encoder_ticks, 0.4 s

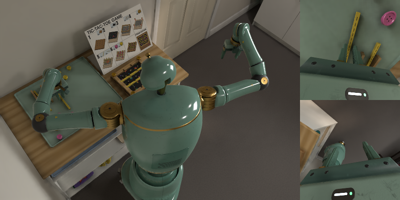R joints 82 88 -39 103 -154 159 -44, 405 -509 204, 0 0 -100, -17 -99 0, 75. L joints 99 91 -88 106 121 -104 -105, 425 507 36, 0 1 -100, -46 89 0, 17. Torso joints 192. Base. Camera -499 257 1386, 50 -17 -85, -23 -97 5
2982,3051,1606,3223,295,3862,1547,75,3173,3082,1049,3257,3424,870,859,17,192,0,0,2048

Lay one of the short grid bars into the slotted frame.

2982,3051,1606,3223,294,3862,1546,75,3159,3077,1040,3252,3404,900,845,17,192,0,0,2048
